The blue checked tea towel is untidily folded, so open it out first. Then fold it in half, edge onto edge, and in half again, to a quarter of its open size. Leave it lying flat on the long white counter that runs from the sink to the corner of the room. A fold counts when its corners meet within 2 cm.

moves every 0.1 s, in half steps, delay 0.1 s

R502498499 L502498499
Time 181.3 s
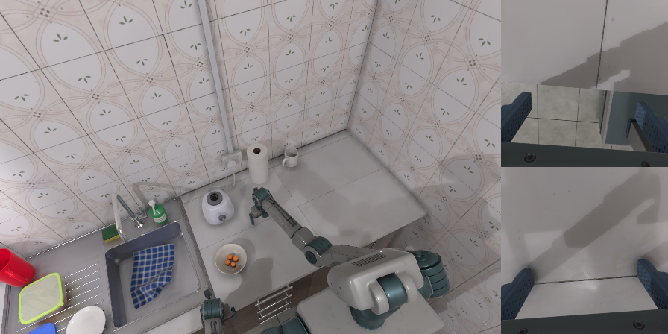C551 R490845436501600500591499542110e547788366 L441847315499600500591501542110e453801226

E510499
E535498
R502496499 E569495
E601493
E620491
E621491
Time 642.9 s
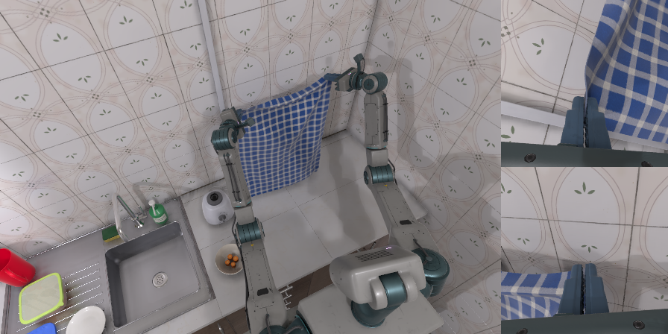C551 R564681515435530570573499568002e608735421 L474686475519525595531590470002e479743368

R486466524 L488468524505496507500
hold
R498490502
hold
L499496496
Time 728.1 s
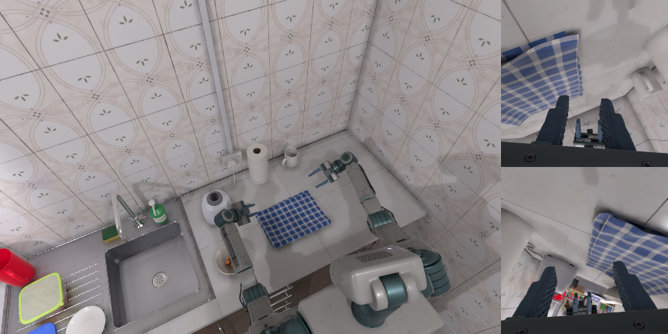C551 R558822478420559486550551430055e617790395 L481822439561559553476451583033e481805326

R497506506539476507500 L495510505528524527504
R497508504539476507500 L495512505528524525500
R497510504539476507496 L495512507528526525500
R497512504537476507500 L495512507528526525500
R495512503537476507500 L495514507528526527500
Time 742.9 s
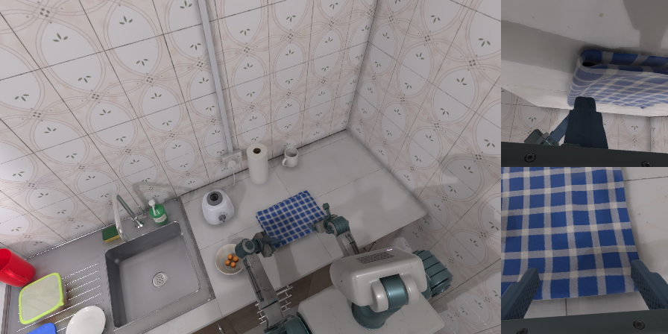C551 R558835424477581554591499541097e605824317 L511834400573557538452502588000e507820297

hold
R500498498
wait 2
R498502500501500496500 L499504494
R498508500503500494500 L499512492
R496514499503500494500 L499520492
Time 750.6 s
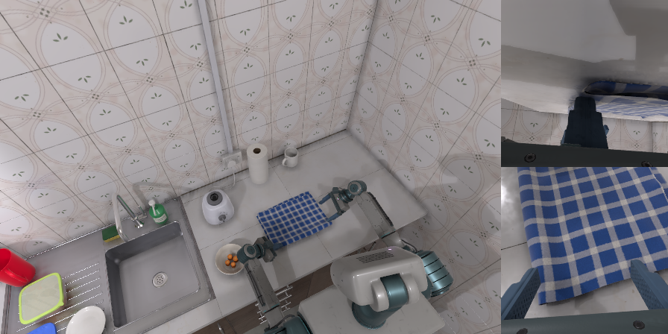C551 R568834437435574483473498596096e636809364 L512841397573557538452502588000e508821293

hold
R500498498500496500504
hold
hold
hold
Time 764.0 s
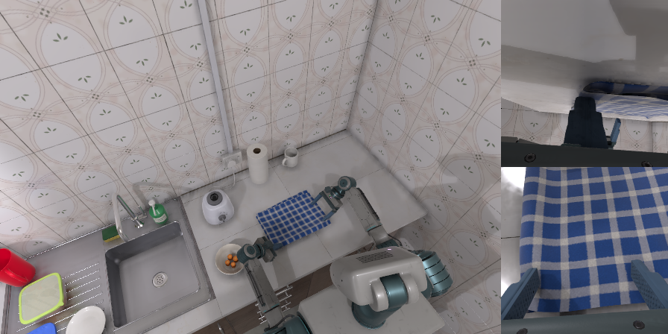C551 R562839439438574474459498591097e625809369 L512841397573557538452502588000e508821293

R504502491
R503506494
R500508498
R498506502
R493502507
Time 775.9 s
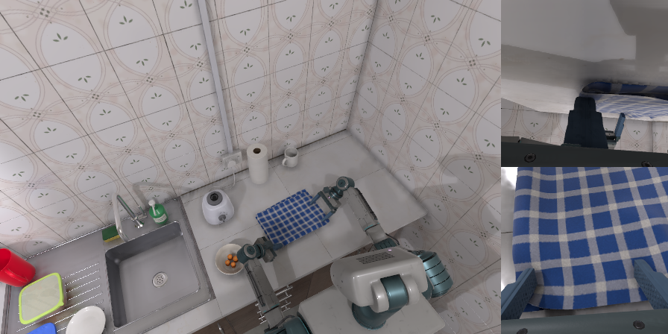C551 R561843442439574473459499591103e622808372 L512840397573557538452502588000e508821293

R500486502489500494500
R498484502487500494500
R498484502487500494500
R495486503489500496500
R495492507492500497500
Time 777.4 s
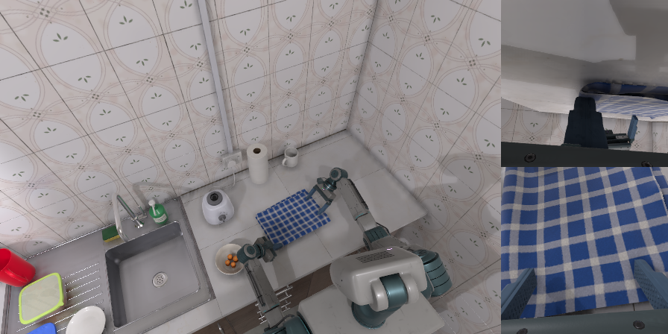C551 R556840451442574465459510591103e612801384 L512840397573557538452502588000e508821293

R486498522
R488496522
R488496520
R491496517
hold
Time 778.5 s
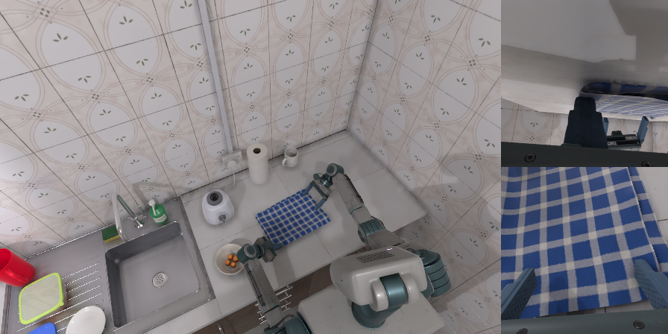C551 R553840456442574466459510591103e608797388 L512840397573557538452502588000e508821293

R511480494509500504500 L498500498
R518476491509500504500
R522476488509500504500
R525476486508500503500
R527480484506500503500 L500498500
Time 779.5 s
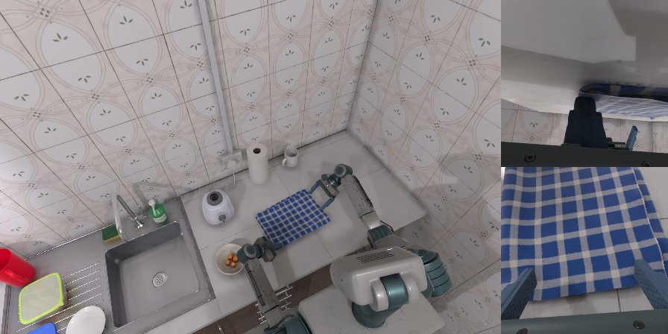C551 R561834453439574472459501591103e618801383 L512841397573557538452502588000e508821293

L502498488
L502498490
hold
hold
hold
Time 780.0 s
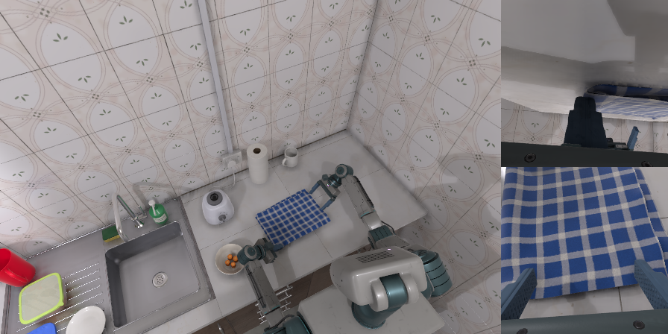C551 R561834453439574472459501591103e618801382 L512841395573557538452502588000e509821291

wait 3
R498496498
hold
hold
R484492485 L498492498500500500514
R469490470502500500500 L499484496500500500511
R446488450504500501500 L497474495
R428488436506500503500 L493464495500500500517
R413488428506500503500 L491460494
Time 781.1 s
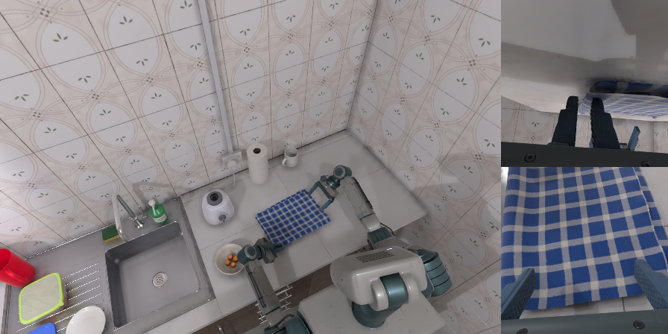C551 R556833449439574473459500591103e615805378 L512839395573557538452503588014e509821292

R406490424506500503500 L487456494502500500520
R400492423 L485458495
R398496423504500503500 L480456497500500500520
R396498421504500503500 L476456498
R396498423504500503500 L472454497500500500510
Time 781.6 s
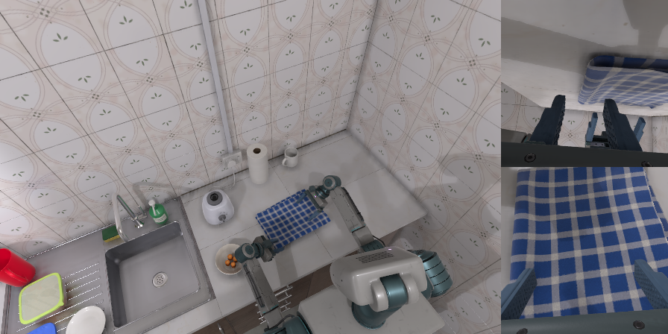C551 R538833435438574475459497591103e604812366 L510831394573557538452502588041e506821293

R399498425504500501500 L468452496
R405498430504500501500 L463448493500500500513
R412502436504500501500 L455440490
R421506443506500503500 L449436489500500498506
R437510456 L448438487
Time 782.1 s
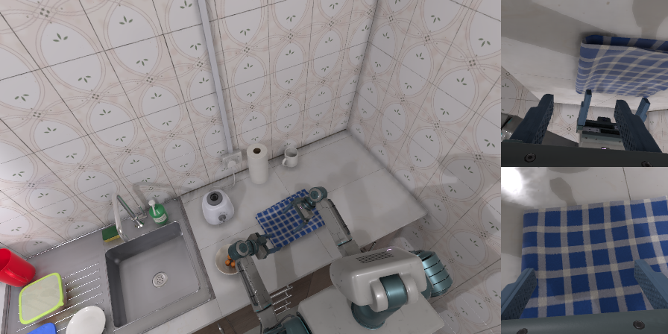C551 R518833420437574477459493591103e588815354 L502820393573557538452502588070e497821295

R453514467 L449444487
R473516479 L465460490
R488518488
R497518495
R500516498
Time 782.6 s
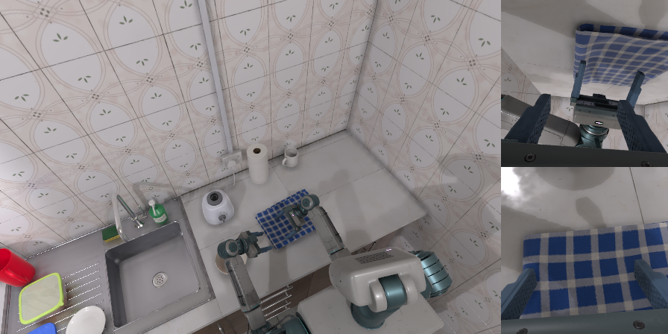C551 R512836416436574478459492591103e583816348 L495813392573556539452502588070e488820295

R502514498
R503510496 L500498498
R503506494
R504502491
R504498489
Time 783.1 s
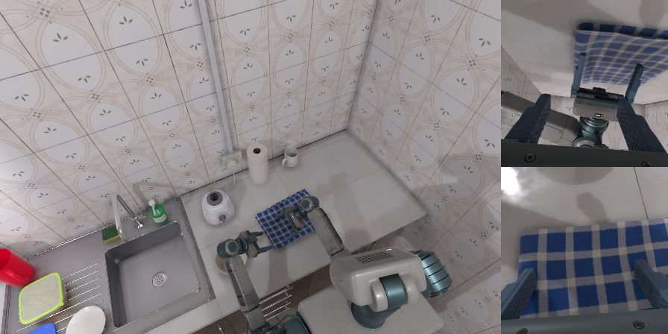C551 R512839415436574478459492591103e584816348 L495813392573556538452502588070e488820295

R506498487
hold
hold
hold
hold
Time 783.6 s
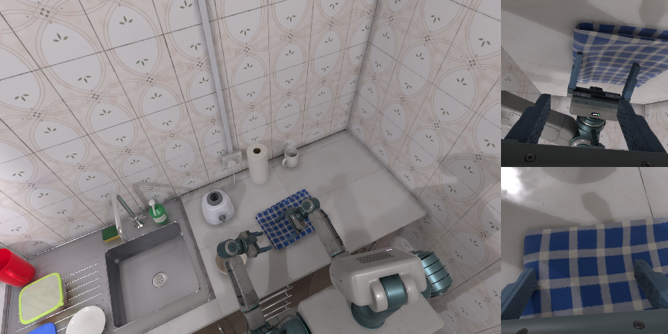C551 R513839414436574478459492591103e584817346 L495813392573556538452502588070e488820295

hold
hold
R502498498
L502498498
hold
R502498498
L502498498
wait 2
R499498504
R496498511
R495496515496500497500
R493494515492500497500
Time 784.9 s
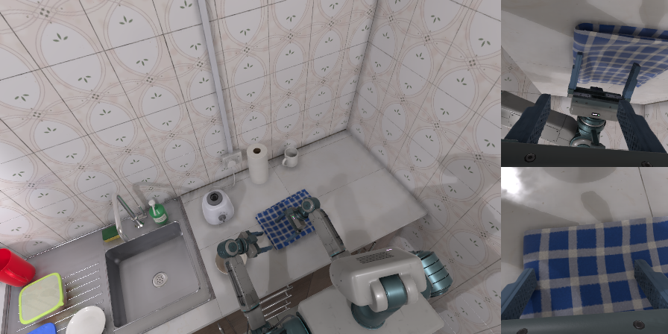C551 R512839415437574478459492591103e584816348 L495813392573556539452502588070e488820295

R496492511487500494500
R495490507483500493500
R495490505483500493500
R493492505481500493500
R486496508483500493500
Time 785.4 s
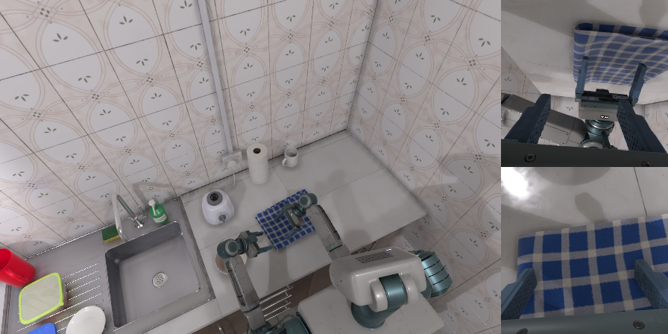C551 R511838417440574470459503591103e582814354 L495813392573556538452502588070e488820295

R480502511483500493500
R471504513485500493500
R469506515487500494500
R467502516491500496500
R467500514
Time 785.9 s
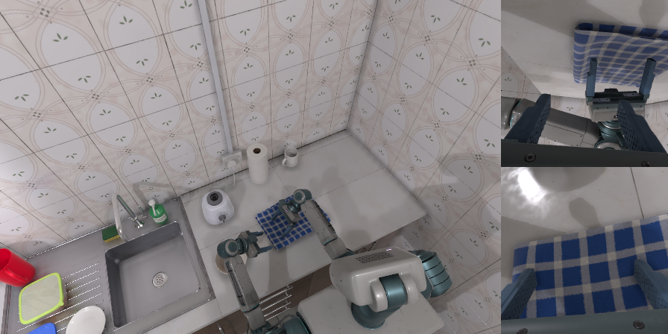C551 R507839420443574463460514590103e577809361 L495813392573556538452502588070e488820295

R467498513
R467498513
R465498512
R465498512
R465496514
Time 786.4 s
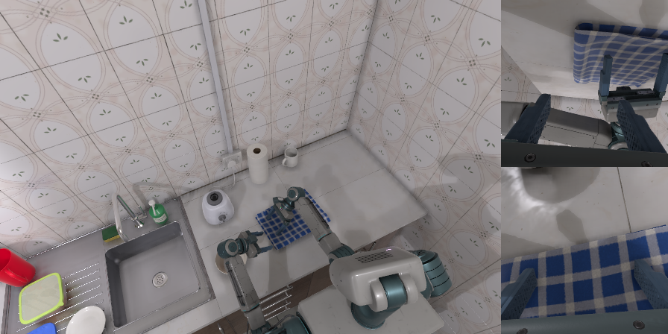C551 R499839423443573462460516590103e572805365 L495813392573556539452502588070e488820295

R467496513
R465496514
R465496512
R465496512502500500500
R467494513
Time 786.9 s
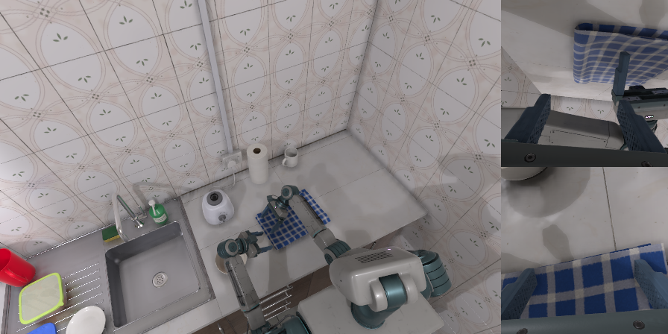C551 R492839425443573462459516590103e568801368 L495813392573556539452502588070e488820295

R472496509
R478494508502500500500
hold
hold
hold
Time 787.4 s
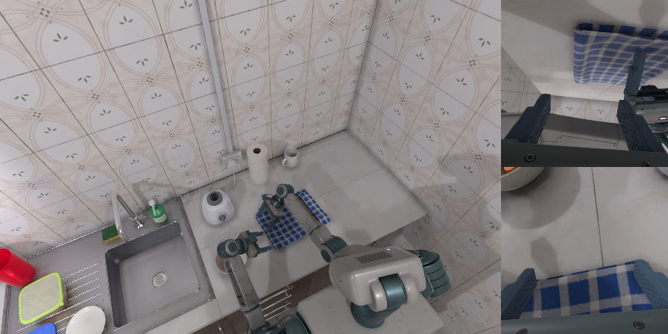C551 R488839427444574463459515590103e565798370 L495813392573556538452502588070e488820295

hold
R496498499
R492498501
R488500500
R488500498498500500500
R492502499496500499500
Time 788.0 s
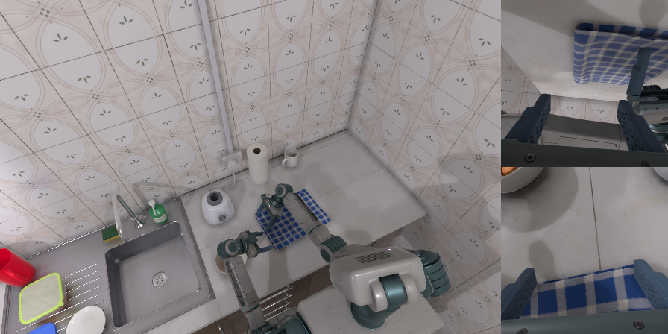C551 R486839427443573463459515590103e564797371 L495813392573556538452502588070e488820295

R496502499496500497500
R498504500496500497500
R500504500496500497500
hold
hold
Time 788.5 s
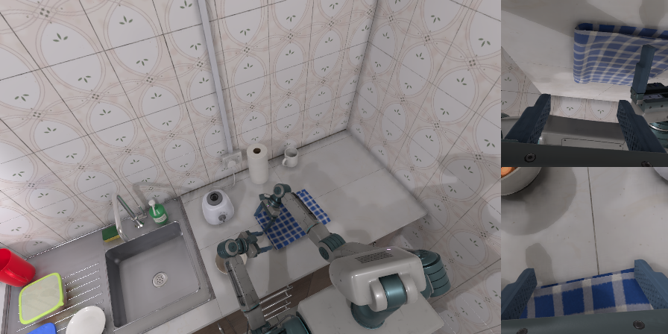C551 R485840427445573461460518590103e563796373 L495813392573556538452502588070e488820295

hold
R502498498
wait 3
R504490499504500503500
R507482497506500503500
R517468495511500506500
R525460494515500507500
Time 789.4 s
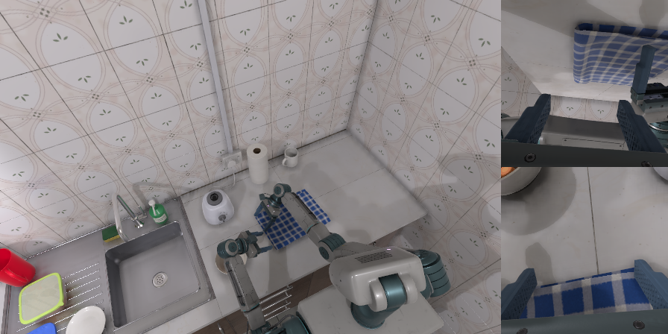C551 R486838427444573462459515590103e564797371 L495813392573556538452503588070e488820295

R540458495519500507500
R547464496519500507500
R555472498515500507500
R557482498511500506500
R559488500508500503500
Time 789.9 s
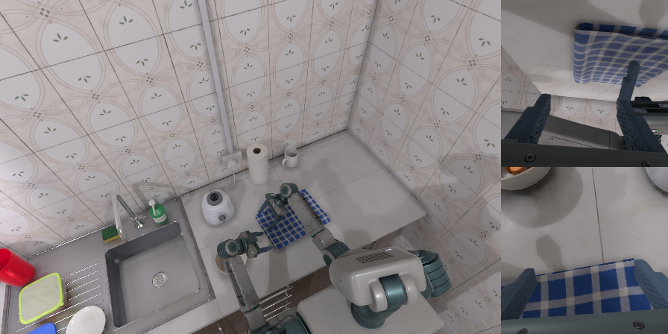C551 R493833427440574470459504591103e570804365 L495813392573556538452502588070e488820295

R559494500508500503500
R553494499
R545498498506500503500
R529496499
R516498499
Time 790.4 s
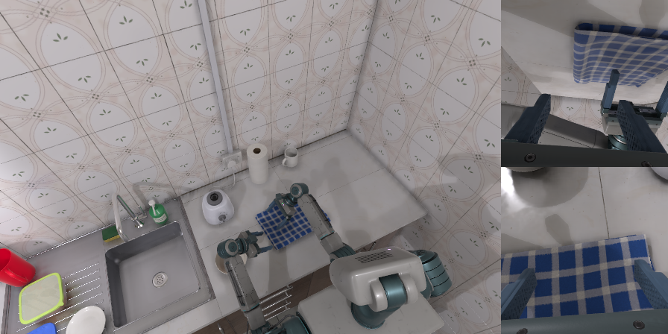C551 R504832427438574474459499591103e577808363 L495813392573556538452502588070e488820295

hold
hold
hold
R508498489500500500490 L506504499500500500492
R514496478500500500471 L512512500500500502477
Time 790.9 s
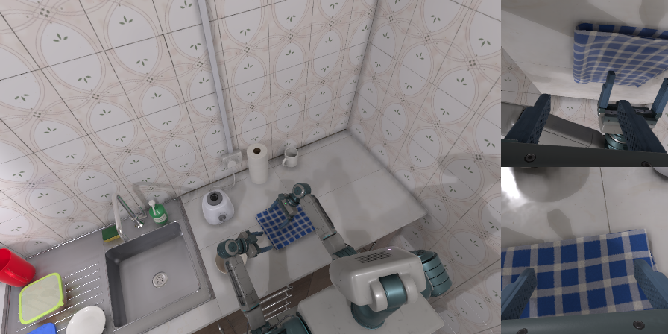C551 R505832427438574474459498591103e578808363 L495814392573556538452503588070e488820295

R525498462 L522526502
R531496451500500500460 L530536503500500500461
R535498441500500500460 L533544506
R535496439500500500460 L537548507500500500468
R533498437500498500473 L537550509
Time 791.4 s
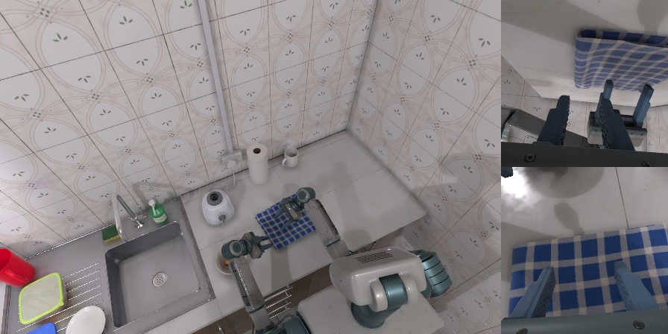C551 R511832418438574474460498591035e581813354 L501822393573556538452503588016e495821294

R532498435500498500476 L537550509502500500494
R531502430 L541552511
R531504428498500500483 L543552512500500500492
R529510430 L543552512
R527518440 L537552511
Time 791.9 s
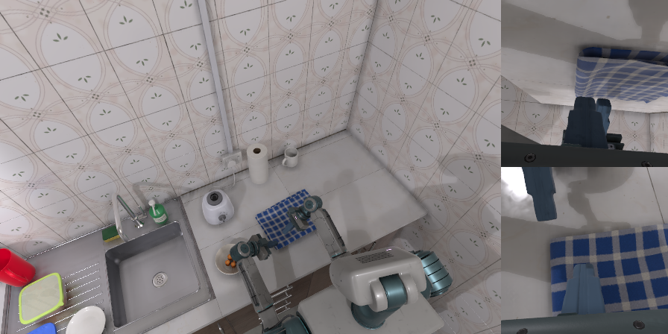C551 R517833405438574474459498591000e585818342 L509832396573556538452502588000e504821294

R518532454 L525558508
R510544469 L513560504
R503546482 L504554501
R499540492 L500540498
R504526499 L499524496
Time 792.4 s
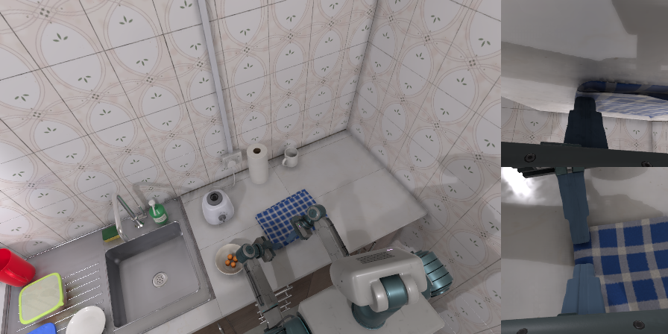C551 R519840400439574473459499591000e588820335 L511842397573556538452503588000e506821293

R511514504
R521504510 L500504498
R532500514 L500504498500498502500
R539500519
R547498522
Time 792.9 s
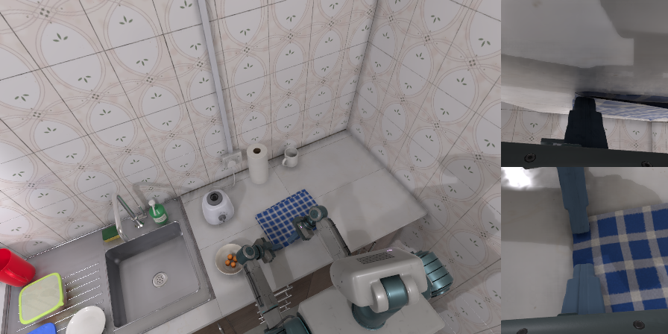C551 R524842403439574473459499591000e592821337 L511843397573556539452502588000e506821292

R550498525
R550498527
R544498524
R535498518
R523498510
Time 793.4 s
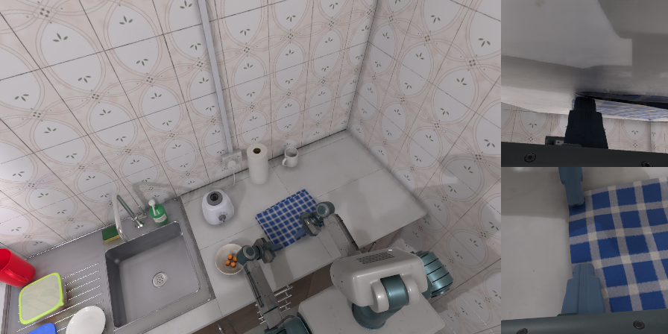C551 R532842408439574474459499591000e601821342 L511843397573556539451502587000e507821292

hold
hold
hold
hold
R508498503
R517498507
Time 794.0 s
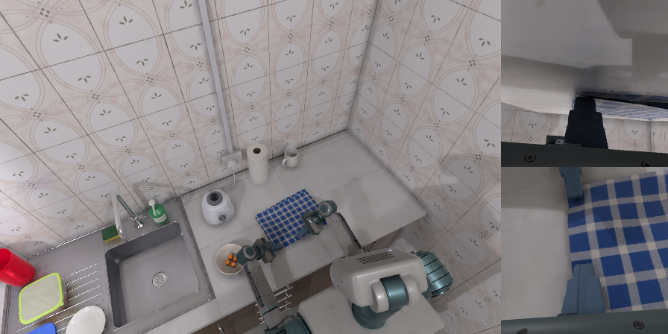C551 R533842408439574473459499591000e603821343 L511843397573556539452502587000e507821292

R530498513
R540498517
R547496521
R551496523
R552496526
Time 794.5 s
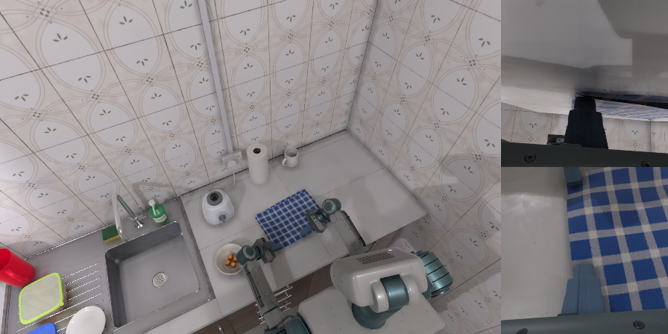C551 R540842411439574473459499591000e610820346 L511843397573556539451502587000e507821292

R552498526
R552498526
R550498525
R550498525
R550498525
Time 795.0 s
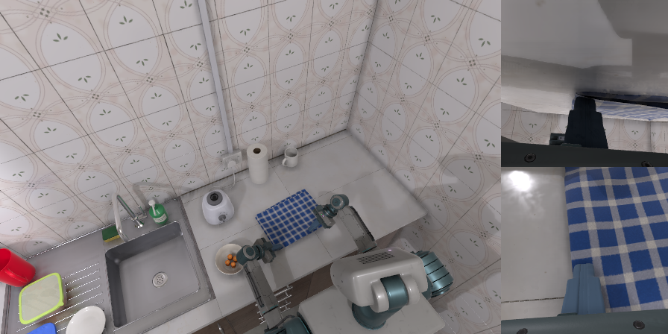C551 R550842417439574474459499591000e620818351 L511843397573556539451502587000e507821292

R550498525
R550498525
R548496525
R544494524
R543492524
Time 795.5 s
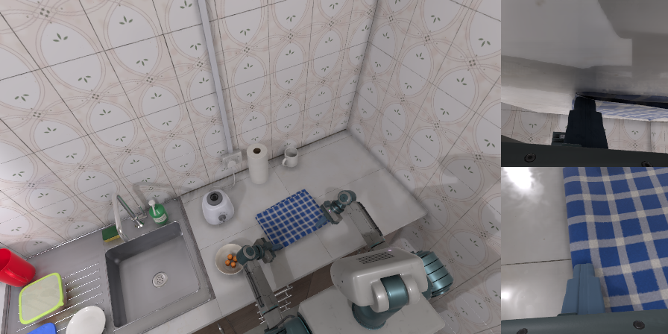C551 R561842422438574473459499591000e629815355 L511843397573556539451502587000e507821292

R541486523
R537478523
R533472522
R522476516
R513484508
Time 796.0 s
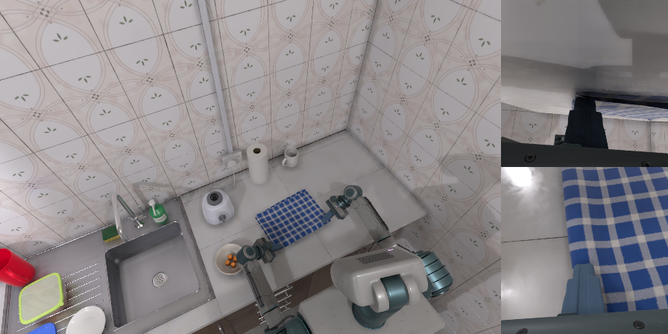C551 R567838427438574473459499591000e634812360 L511843397573556539451502587000e507821292

hold
hold
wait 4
R496498499
hold
hold
